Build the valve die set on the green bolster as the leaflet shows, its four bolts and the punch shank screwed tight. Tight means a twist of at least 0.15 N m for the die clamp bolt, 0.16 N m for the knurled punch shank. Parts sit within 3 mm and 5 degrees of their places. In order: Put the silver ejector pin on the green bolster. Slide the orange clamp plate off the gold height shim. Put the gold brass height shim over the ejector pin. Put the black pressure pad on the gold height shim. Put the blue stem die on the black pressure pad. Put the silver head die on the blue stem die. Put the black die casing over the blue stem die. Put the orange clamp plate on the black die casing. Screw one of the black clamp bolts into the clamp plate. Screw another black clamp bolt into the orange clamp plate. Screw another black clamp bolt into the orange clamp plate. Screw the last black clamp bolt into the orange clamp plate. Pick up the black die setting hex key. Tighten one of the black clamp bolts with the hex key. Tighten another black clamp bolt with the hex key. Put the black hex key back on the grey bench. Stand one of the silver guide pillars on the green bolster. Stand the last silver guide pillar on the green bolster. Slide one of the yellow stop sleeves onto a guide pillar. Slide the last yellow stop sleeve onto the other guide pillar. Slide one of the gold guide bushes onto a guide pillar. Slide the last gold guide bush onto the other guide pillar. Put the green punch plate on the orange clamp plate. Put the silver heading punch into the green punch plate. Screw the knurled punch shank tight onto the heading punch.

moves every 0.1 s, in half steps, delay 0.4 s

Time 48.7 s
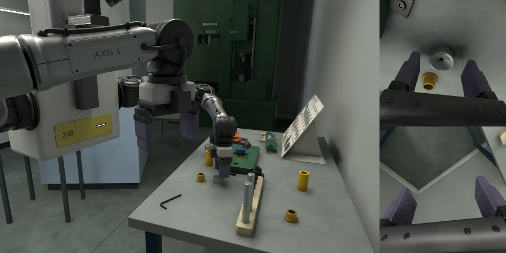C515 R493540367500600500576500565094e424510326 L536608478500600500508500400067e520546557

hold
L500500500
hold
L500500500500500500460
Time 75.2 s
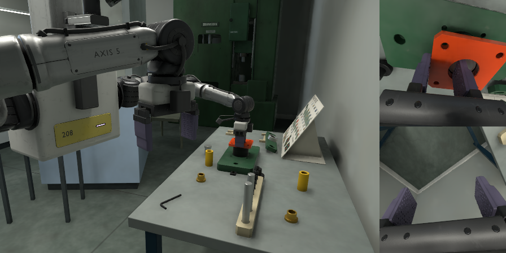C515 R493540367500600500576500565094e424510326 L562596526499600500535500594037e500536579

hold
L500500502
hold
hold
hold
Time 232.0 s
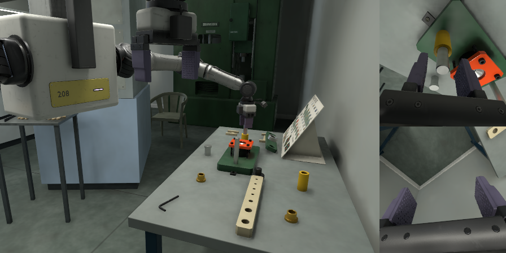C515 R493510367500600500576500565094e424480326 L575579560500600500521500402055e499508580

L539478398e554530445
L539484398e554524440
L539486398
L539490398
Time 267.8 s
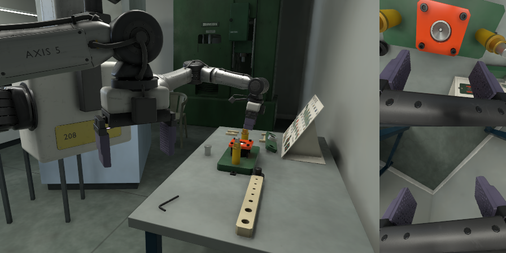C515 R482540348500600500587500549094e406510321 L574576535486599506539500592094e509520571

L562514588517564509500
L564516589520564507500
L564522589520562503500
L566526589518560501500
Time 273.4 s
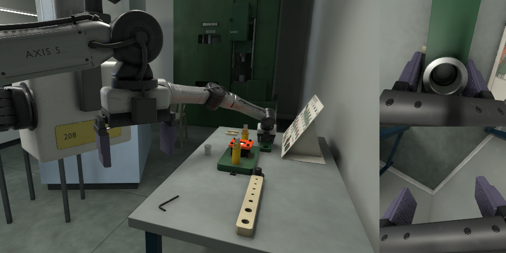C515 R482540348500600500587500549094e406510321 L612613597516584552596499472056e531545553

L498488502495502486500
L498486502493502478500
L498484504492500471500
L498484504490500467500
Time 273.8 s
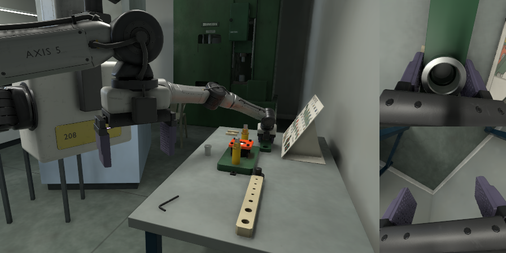C515 R482540348500600500587500549094e406510321 L612613597517584552596498471056e531544553

L498482504490502467500
L498484504490502467500e475456520
L498484504490502465500e477462518
L496482506490502465500e477464516
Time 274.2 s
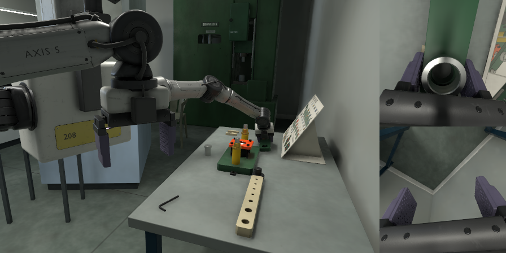C515 R482540347500600500587500549094e406510321 L612611597531582548594482471056e527537558

L496482506490502465500
L496480506490502467500
L496478506490502469500
L496476506490502469500
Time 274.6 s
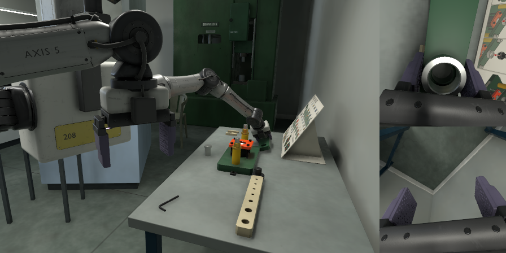C515 R482540347500600500587500549094e406510321 L611610597553574541585456471056e522527563

L498472506490502471500
L499470508492502475500
L501470508495500482500
L502474506497500486500
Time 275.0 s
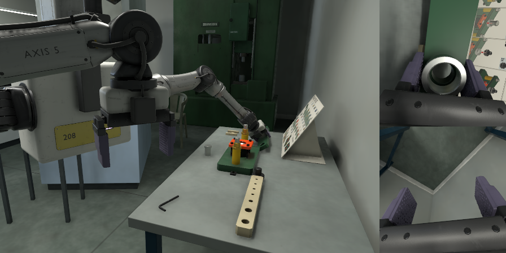C515 R482540347500600500587500549094e406510321 L609609596569564535572437473056e517526567

L500460502
L500452500500500494500
L502438502500500496500
L502430500
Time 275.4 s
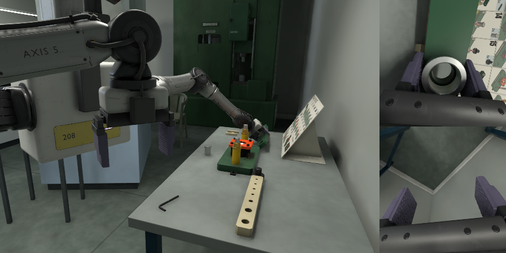C515 R481540347500600500587500549094e406510321 L608606597576557531564428475056e511528571

L496416494
L489410483500502498500
L482406473498502498500
L476410464498502498500
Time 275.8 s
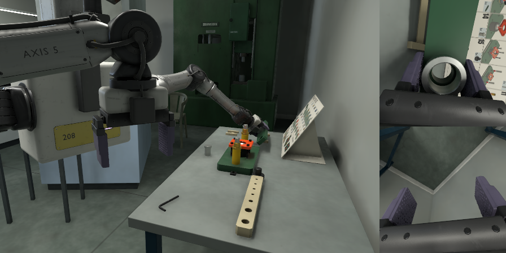C515 R481540347500600500587500549094e406510321 L607597596577555530563426476056e507522573

L471418456498502498500
L465426448498504500500
L462436443
L458444439498504498500
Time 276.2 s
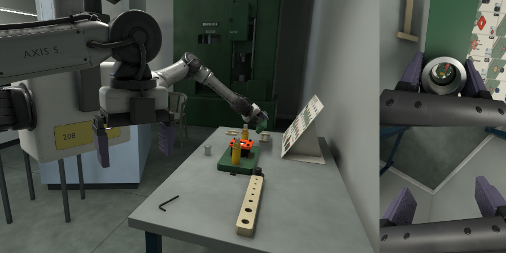C515 R481540347500600500587500549094e406510321 L603581590577556529563426476056e500507573

L456452437
L454458433498502498500
L453464431498504500500e462478499
L453470431496504500500e462482501
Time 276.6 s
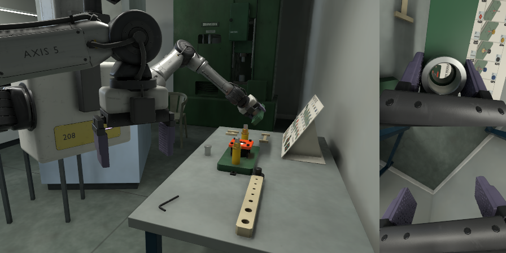C515 R482540347500600500587500549094e406510321 L593570578578557527563426476056e492495571

L451474431e466484500
L451478429498504498500e472488498
L451482429e478490497
L451482429498504500500
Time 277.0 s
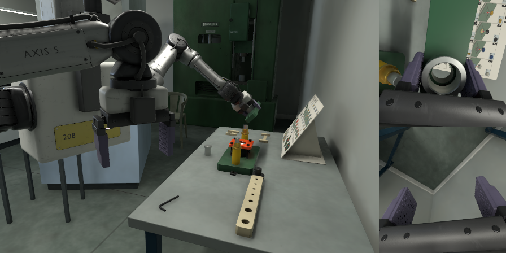C515 R482540347500600500587500549094e406510321 L584565565577558526563426476056e486490571

L451488431496504500500
L454496435
L465510448
L478524462
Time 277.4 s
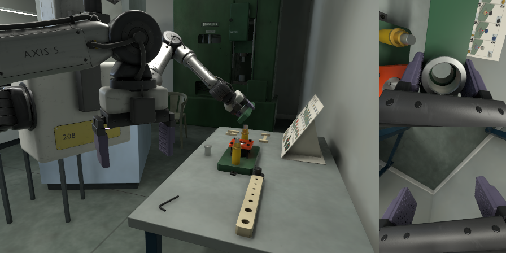C515 R481540347500600500587500549094e406510321 L573563550578558524563426476056e480487571

L489530479
L495526490
L496512498
L498498500
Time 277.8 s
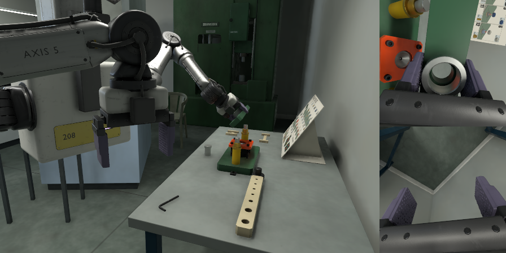C515 R481540347500600500587500549094e406510321 L563567537578559522563426477056e481489572

hold
hold
hold
hold
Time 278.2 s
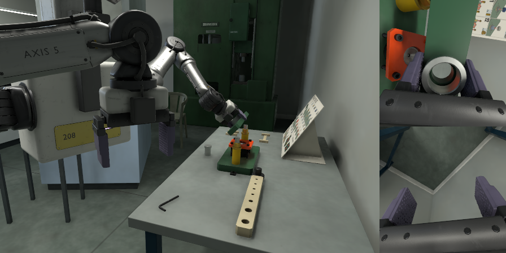C515 R482540347500600500587500549094e406510321 L562573536578559522563426477056e484493573

L504486502
L506486504
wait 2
L500488500
hold
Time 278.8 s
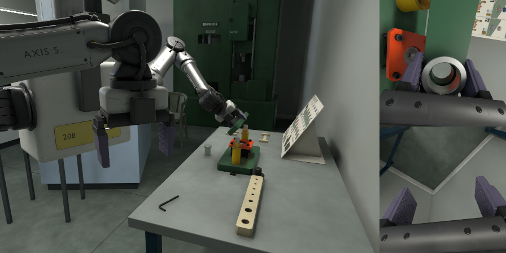C515 R481540347500600500587500549094e406510321 L562572536578559522563426477056e484493573

L502490500
L504496498
L506504498
L504508500
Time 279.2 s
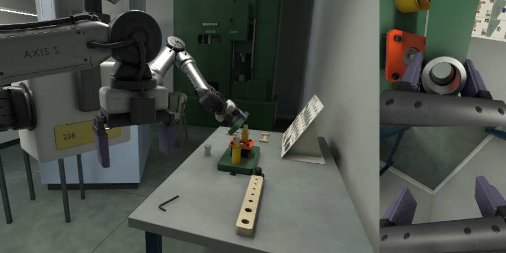C515 R482540347500600500587500549094e406510321 L562572536578559522563426477056e484493573

L502508502502500498500
L500508502502500500500
L502506500504500504500
L506504498503500508500
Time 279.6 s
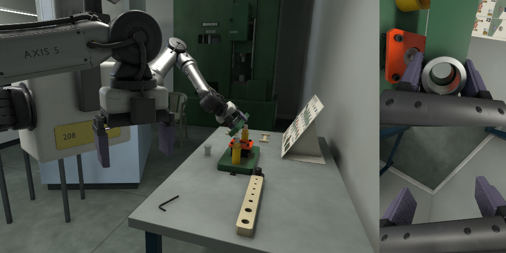C515 R482540347500600500587500549094e406510321 L563575536578559522563426477056e486495574

L510500497505500512500
L510498499505500514500e513490489
L506496498507500515500e513488489
L504498500507500515500
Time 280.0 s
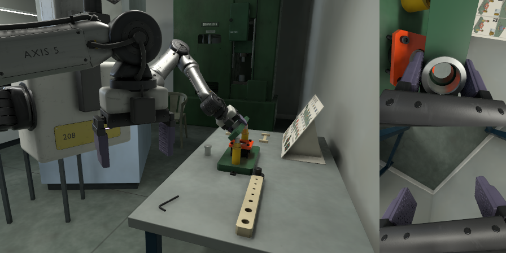C515 R481540347500600500587500549094e406510321 L563579536575562523566429475056e490496573

L504500500507500513500
L504500498505500512500
L504496500507498517500
L504496500510498523500
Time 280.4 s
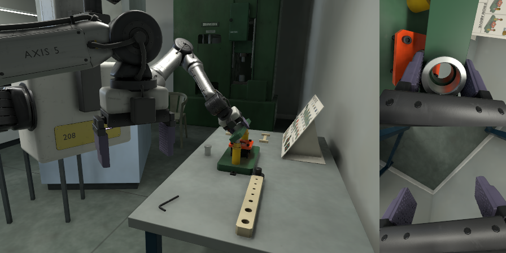C515 R482540347500600500587500549094e406510321 L564581535568569526573438472056e493495571

L506496500512500527500
L506496498514500527500
L506496498514500527500e529504482
L506496498512500527500
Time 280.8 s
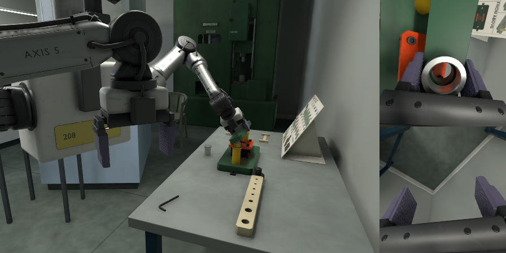C515 R482540348500600500587500549094e406510321 L565583535558576529581450470056e497493568

L506496498512500527500
L506496498512500525500
L506496498510500523500
L504496500509500521500
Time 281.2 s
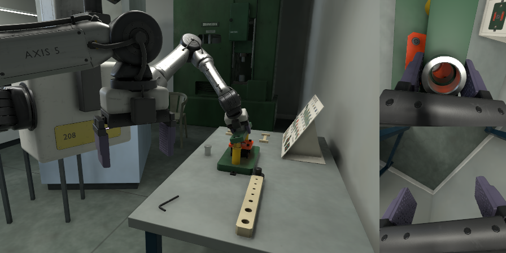C515 R482540348500600500587500549094e406510321 L565584535538585537591475466056e505491563

L500494500507500515500
L498494502505500508500
L496498504
L496504504
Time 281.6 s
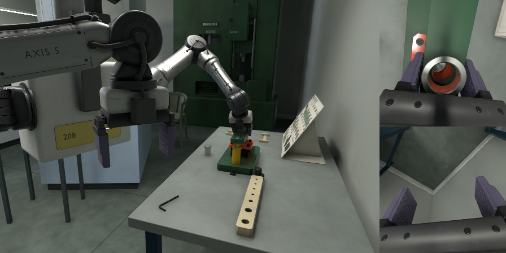C515 R482540348500600500587500549094e406510321 L566584535521588543593495465056e510493560

L496512502
L496518502
L496524504
L496526504
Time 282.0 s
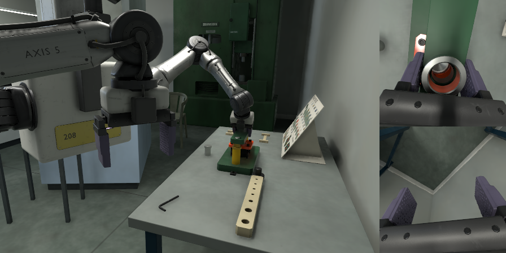C515 R482540347500600500587500549094e406510321 L566585535518588545594499465056e511493559

L494526504
L494526504
hold
hold
